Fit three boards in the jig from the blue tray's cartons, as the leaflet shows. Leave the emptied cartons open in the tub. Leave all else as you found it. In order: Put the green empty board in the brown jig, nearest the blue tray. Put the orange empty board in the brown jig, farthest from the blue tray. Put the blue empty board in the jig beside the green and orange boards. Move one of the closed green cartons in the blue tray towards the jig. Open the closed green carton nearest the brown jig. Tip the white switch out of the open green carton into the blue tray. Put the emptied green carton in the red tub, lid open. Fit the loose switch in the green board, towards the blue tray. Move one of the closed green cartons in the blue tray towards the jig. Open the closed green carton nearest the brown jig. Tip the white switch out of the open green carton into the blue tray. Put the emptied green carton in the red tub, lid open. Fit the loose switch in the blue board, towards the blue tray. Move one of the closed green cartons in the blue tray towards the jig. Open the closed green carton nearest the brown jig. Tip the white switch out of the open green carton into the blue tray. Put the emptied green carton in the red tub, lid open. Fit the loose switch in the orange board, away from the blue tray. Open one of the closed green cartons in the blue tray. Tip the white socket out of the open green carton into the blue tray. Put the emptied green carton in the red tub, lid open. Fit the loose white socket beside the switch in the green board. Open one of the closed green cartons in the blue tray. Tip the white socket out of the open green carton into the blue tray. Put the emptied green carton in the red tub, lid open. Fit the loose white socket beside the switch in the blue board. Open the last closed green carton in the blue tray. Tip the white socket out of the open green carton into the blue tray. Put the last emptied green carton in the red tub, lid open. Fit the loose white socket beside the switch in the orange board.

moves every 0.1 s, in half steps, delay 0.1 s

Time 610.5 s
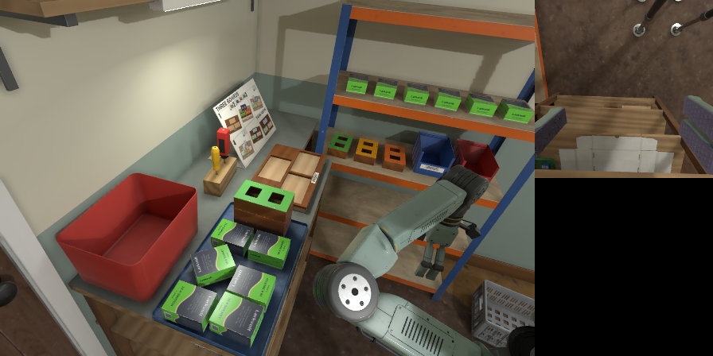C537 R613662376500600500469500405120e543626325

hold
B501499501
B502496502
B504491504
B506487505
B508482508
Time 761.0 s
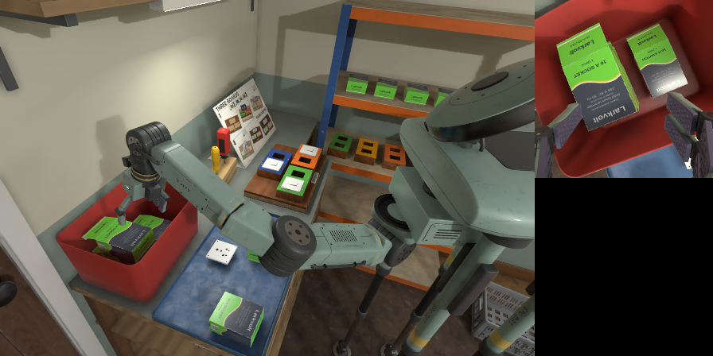C537 R432647393475597508576514564094e519621344

R627512520478582482500
R621528518483580482500
R609542518486574483500e511530464
R594566515488562484500
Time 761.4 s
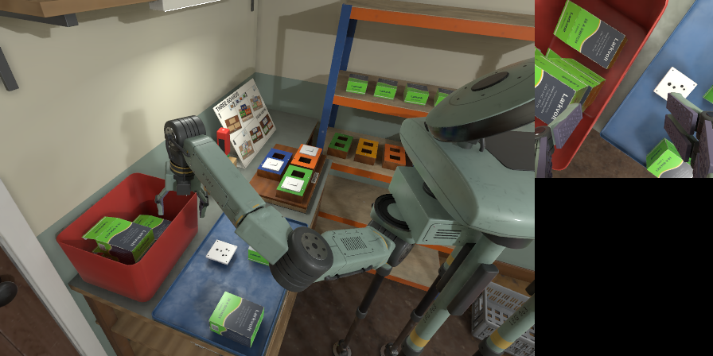C537 R456650397488599503599512511094e524623335

R577588514492550486500e507536468
R559608510496540489500e513528467
R548616507497532490500e509536472
R535608505498524492500e501546478
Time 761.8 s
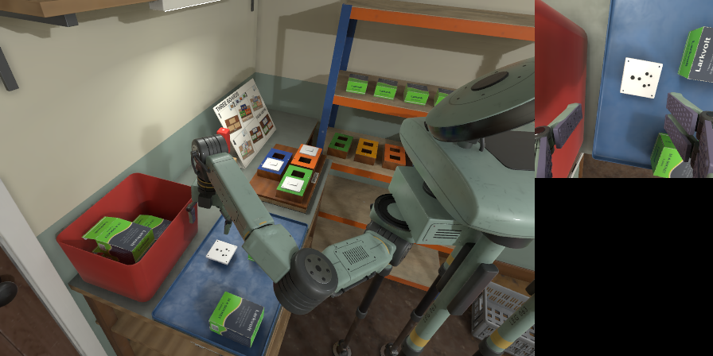C537 R471668399496600500597504477094e526630329

R525594504499518494500
R513554502
R507522500
R502502499502500499500
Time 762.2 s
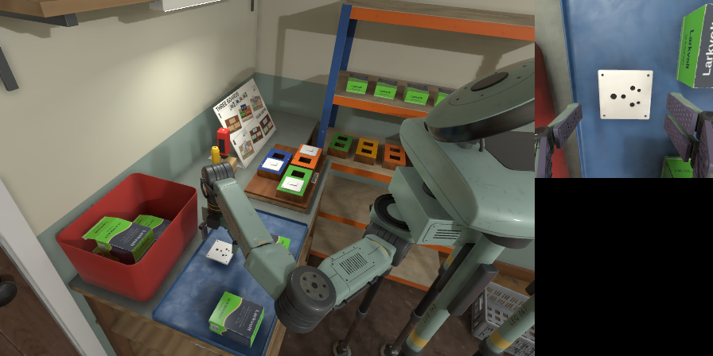C537 R475684400499600499594501467094e526636326

R500500500
R498502501
R501518502
R502534503
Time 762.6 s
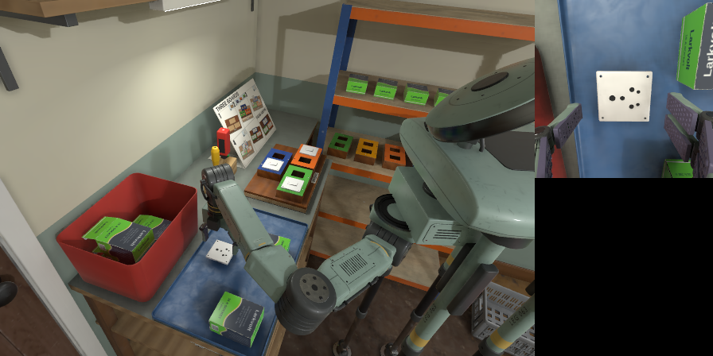C537 R475685400500600500594500467094e526637326

R501542502
R500540500
R500526500
hold
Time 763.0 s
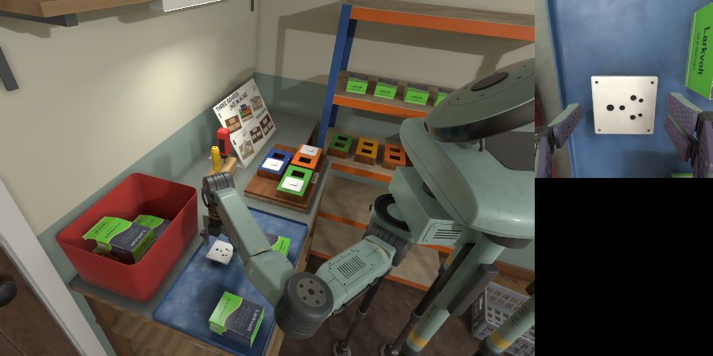C537 R476693400500600500594500467094e526641325

hold
hold
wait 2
R499500498
hold
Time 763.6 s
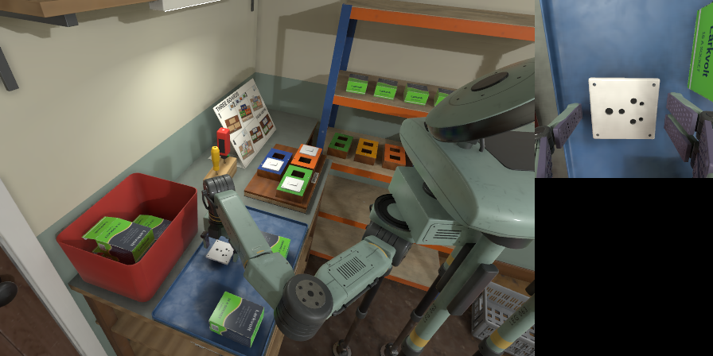C537 R476693400500600500594500467094e526641325

hold
hold
R500500500501500497460
R500500500501500497460
R500500500500500500460
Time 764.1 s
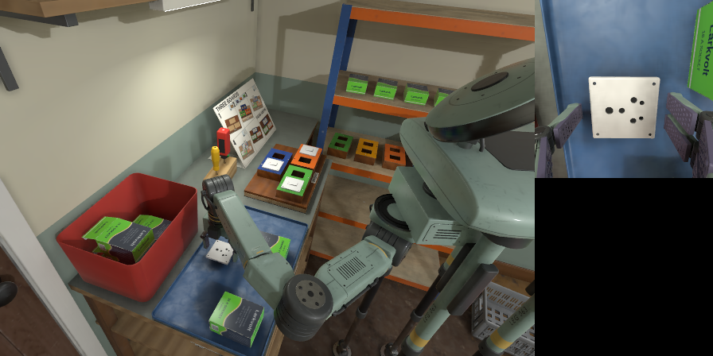C537 R475693400501600500594499467089e525641325

R500500500500500500460
R500498500500500500460
R500500500500500500490
R500500500500500500490
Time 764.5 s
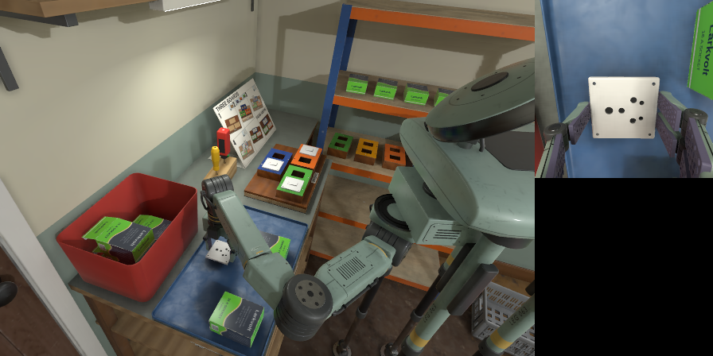C537 R475693400501600500594500467074e526641326

R500500500500500500490
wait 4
R508484509
R521452529501500502500
R538428554
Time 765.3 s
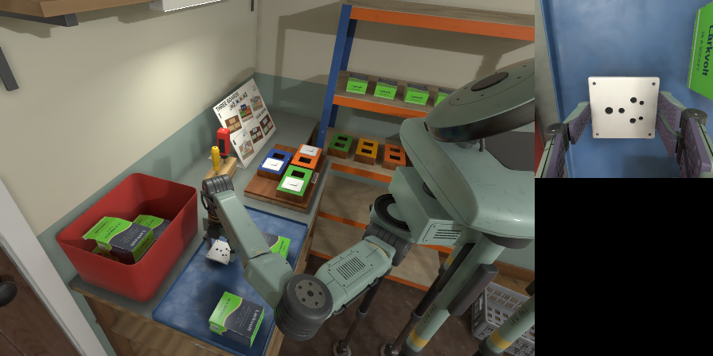C537 R476691401500600501594500467074e525639326

R554428575503500501500
R564446588504500500500
R570460598505500501500
R574468605505500501500
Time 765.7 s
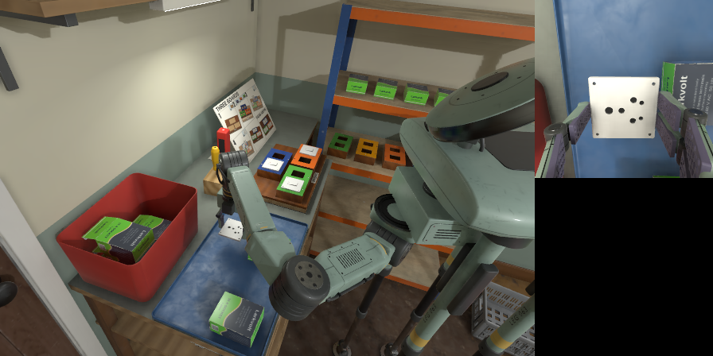C537 R488678417499600502594502467074e521631335

R577472606505500501500
R578476608507502500500
R578476608
R579476609506500499500e472476588
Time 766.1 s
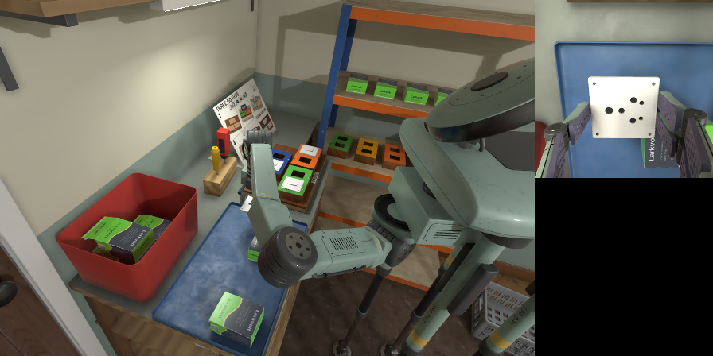C537 R503672439498600506594504467074e515624350

R575476607505500501500e465498596
R575478607507500500500e470500600
R577480606505500501500e482486605
R578486608505500501500e482502614
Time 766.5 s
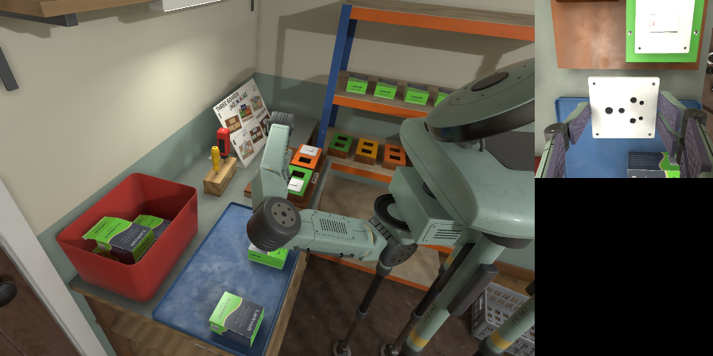C537 R519668462497600509594506467074e509622370

R579490609506500503500e488506620
R574500605505500501500
R569510596505500501500
R557522580505500501500e502522589
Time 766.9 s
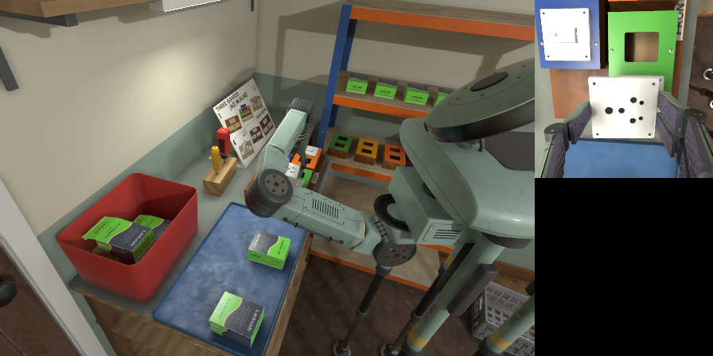C537 R535666484496599512594508467074e509621395

R542538557505500501500e494544566
R522542534
R511526515
hold
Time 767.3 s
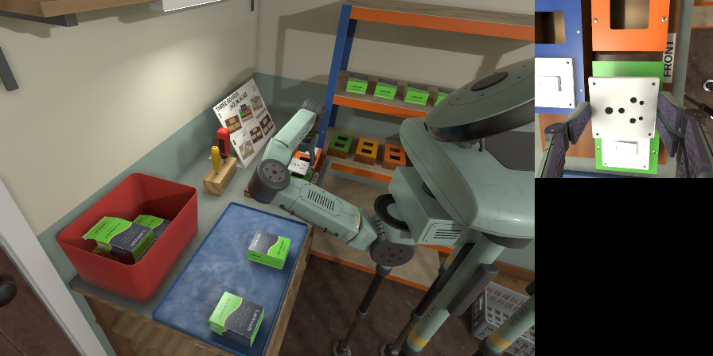C537 R542674495495599514594510468074e508627405

hold
hold
hold
hold
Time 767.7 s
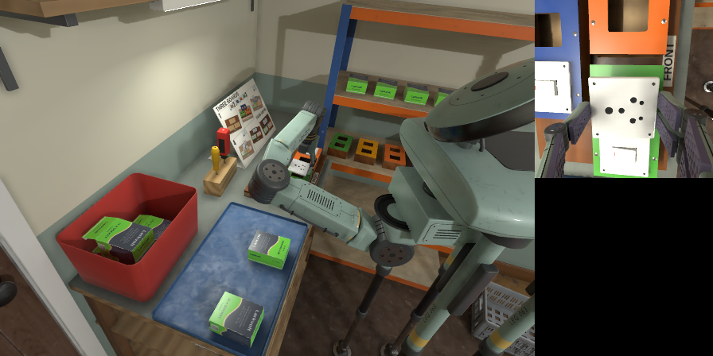C537 R542674495495599515594510467074e508627404

R499504498
R499508498
R500510500
R500510500
R502508496
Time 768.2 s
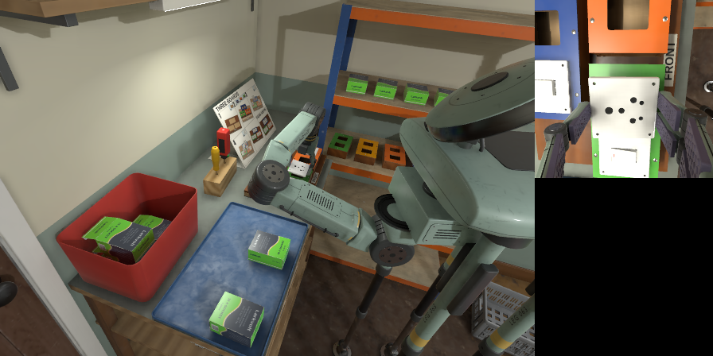C537 R542675494495599514594510468074e508628404

R503504494
R502502496495500499500
R500504500488500495500
R499508505484500493500
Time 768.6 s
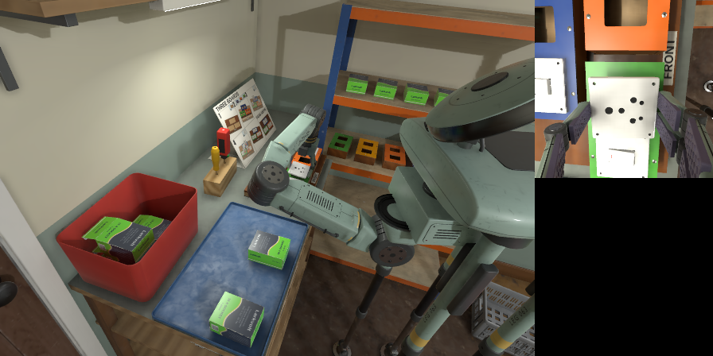C537 R543676494496599512594508467074e508628406

R497510506485500495500
R497510506486500496500
R499510505490500499500
R500510504495500499500
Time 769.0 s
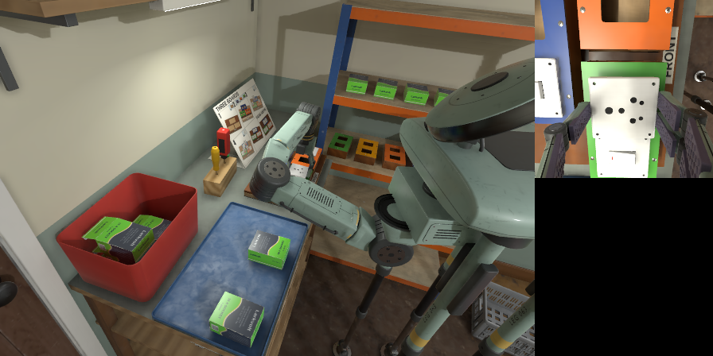C537 R542678495500600502594501467074e509629411

R498512501
R500510500
R500512500
R500510500
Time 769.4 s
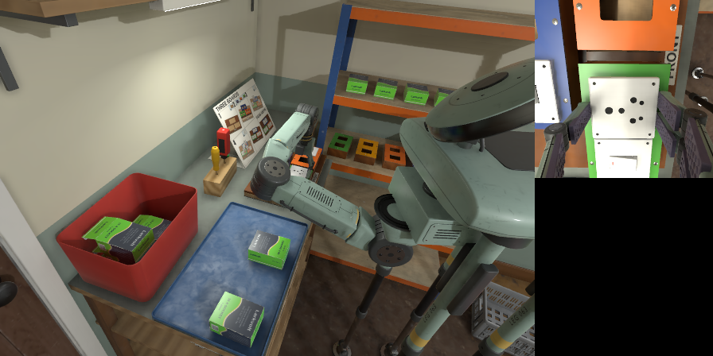C537 R542681495500600500594500467074e509630411

R500508500
hold
hold
R500502500500500500521
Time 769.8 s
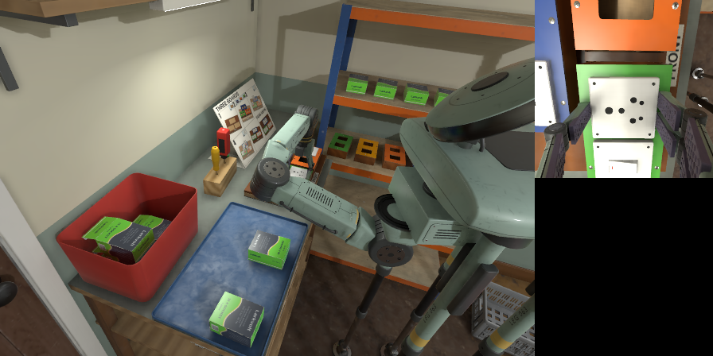C537 R542682495500600500594500467074e509631411

hold
hold
hold
hold
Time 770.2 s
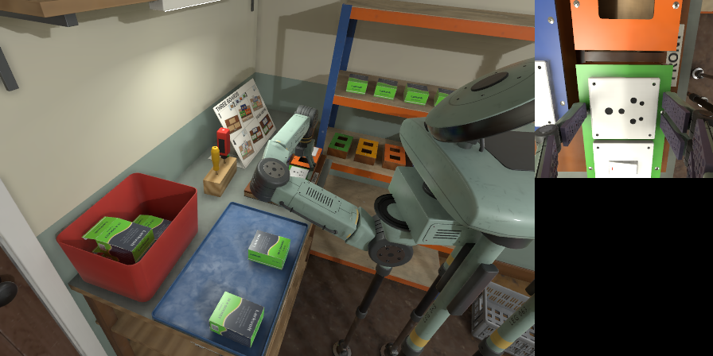C537 R542682495500600500594500467093e509631411

hold
hold
hold
R497490486500506500500
R492472461500516500500
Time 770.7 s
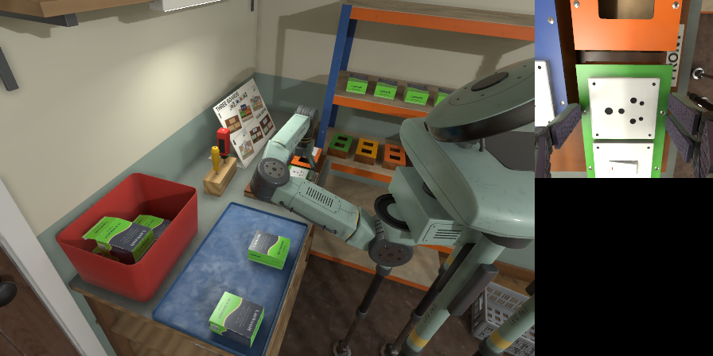C537 R542681494500600500594500465095e509630411

R486466427500528500500
R480478401500540500500
R477492384500548500500
R475500376497550499500
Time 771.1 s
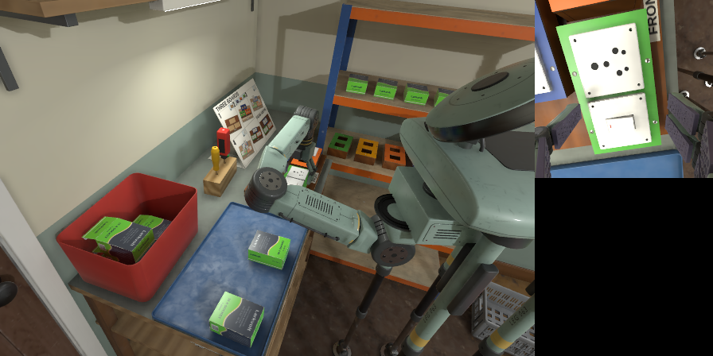C537 R538677476500600501582501443095e505631393

R475502372497552499500e497510370
R474504374497552499500e507508367
R475504376498550501500e522498361
R474506374497550499500e535498356
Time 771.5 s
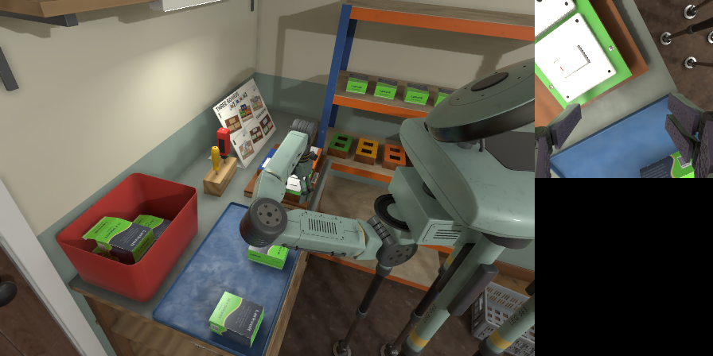C537 R534677451500600501556501417095e506633365

R475508372497552499500e549502352
R475508372499552498500e565504357
R475510372499552498500e577512361
R477510375497550499500e588512369
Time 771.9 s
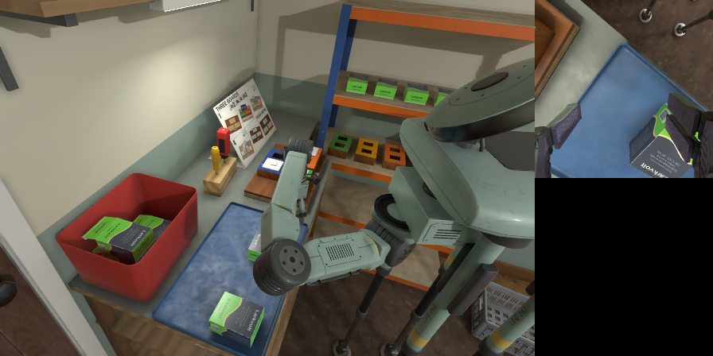C537 R529679424500600501523501403095e519635335

R478512381497548499500e598506382
R478516393498544501500e602500400
R483514422498532501500e580496431
R492508461497516499500e539494471
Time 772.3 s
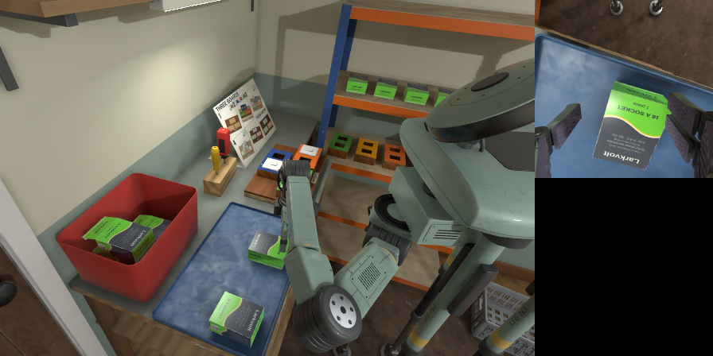C537 R525682403500600501493501400096e539636314

Re509492495
hold
hold
R499514498
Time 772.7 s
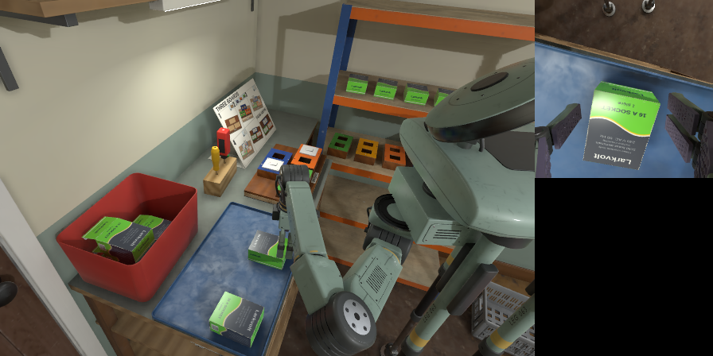C537 R525682402500600500491500400096e540635314

R499532498
R501546497
R502552499501500502500
R500548500
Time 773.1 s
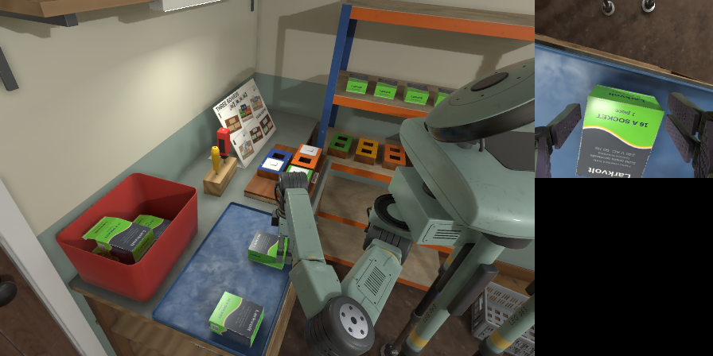C537 R524690401500600500491500400095e540639313

R500540500
R500522500
hold
hold
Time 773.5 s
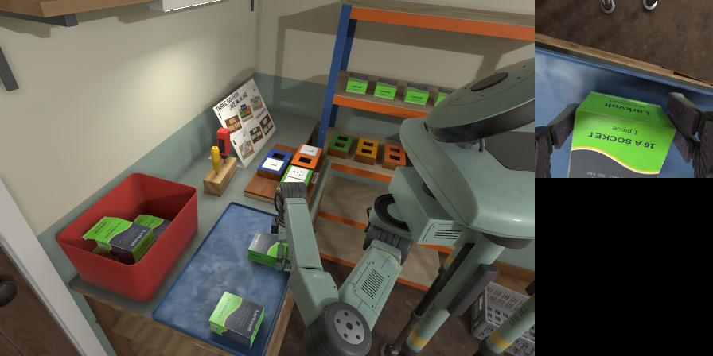C537 R525695401500600500491500400096e540642312

R500500500500500500481
hold
hold
hold
hold
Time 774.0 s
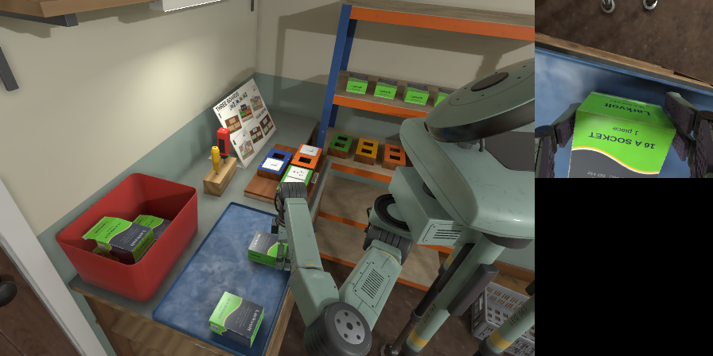C537 R525695401500600500491500400089e540642312

hold
hold
hold
R498500501
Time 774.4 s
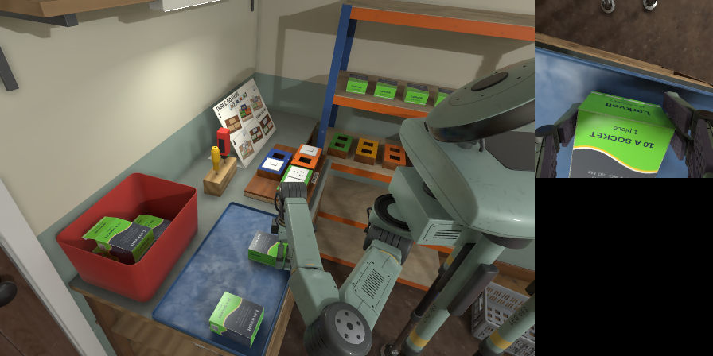C537 R525695401500600500491500400087e540642312

R489498504
R478496506
R473498506
R475504505499498498500
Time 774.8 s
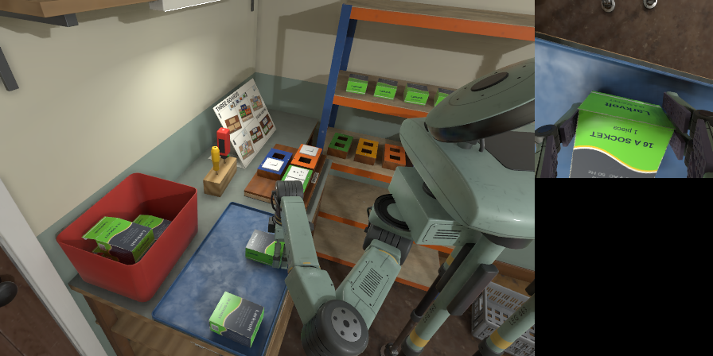C537 R521695402500600500491500400086e538642314

R486504503496498489500
R498502501492500477500
R506504499488500468500
R510506497484500461500e463490535
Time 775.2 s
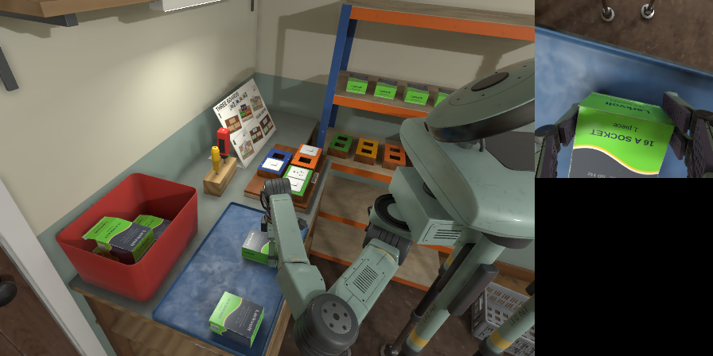C537 R519695403514599497491498400086e533642318

R511506496482500457500e464470541
R513506495482502453500e464464546
R513506495482502453500e466458549
R513504495483502454500e465476548
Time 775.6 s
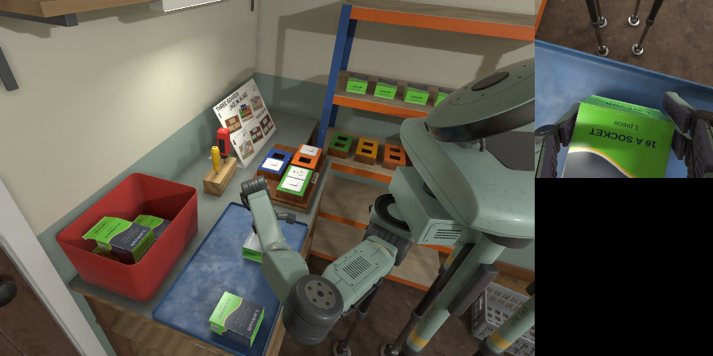C537 R521696402541590487489491401086e528635325

R511502496483500454500e461500545
R511502496483500454500e462502547
R509502495483500459500e467494547
R507502496484500463500e471498542
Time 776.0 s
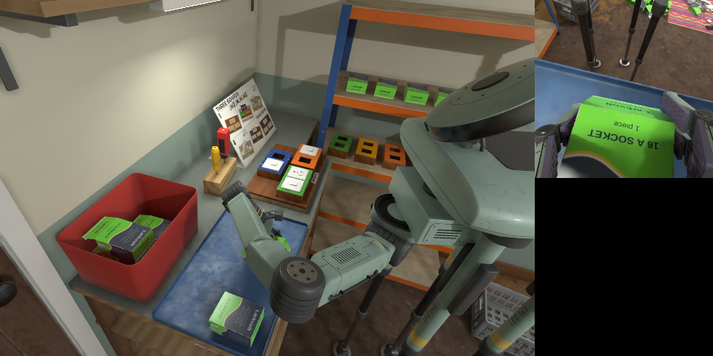C537 R523695401566573480485487402085e521634333

R505502497487500477500e479506528
hold
hold
hold
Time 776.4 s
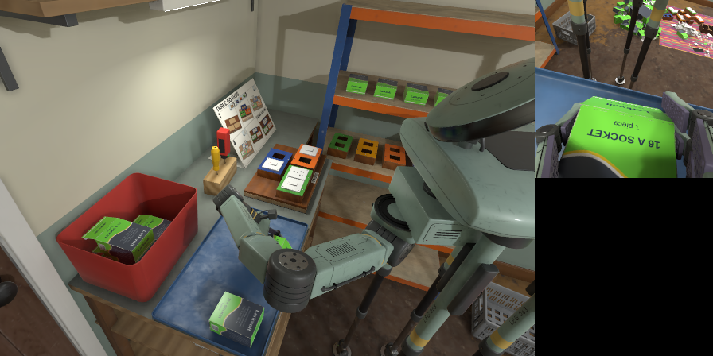C537 R524694401572566477483485403084e519635336

R500500500500500500500
hold
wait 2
R500500500500500500514
hold
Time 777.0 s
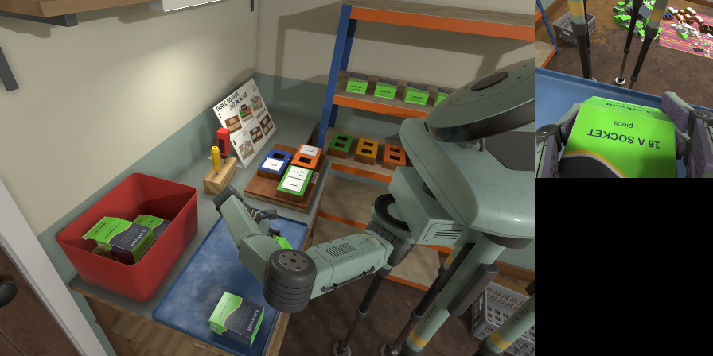C537 R524694401572566477484485403084e519635336

hold
hold
hold
hold
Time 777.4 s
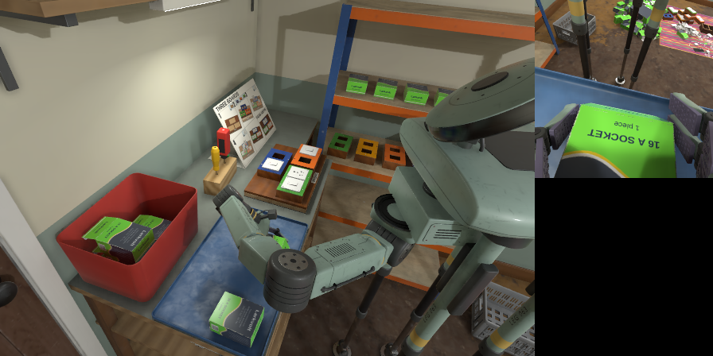C537 R524694401572566478484485403098e519635336

hold
hold
R500500500505506497500e499492505
R500504500520522495500e500488504
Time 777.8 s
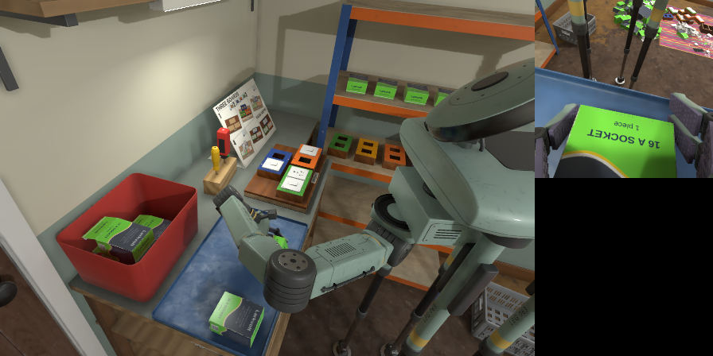C537 R524694401572566477482486403098e519634336

R494506501534530503500
R484506504533524525500e522488474
R476502507526512545500
R473498509520504555500e542472457
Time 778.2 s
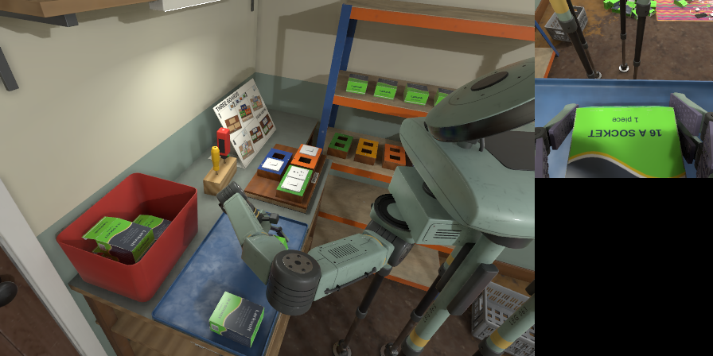C537 R521695402557580481467502406098e523631332

R468498509519500558500e547482453
R467498510519498561500e551480452
R473496509516500553500e546484460
R486496503510500529500
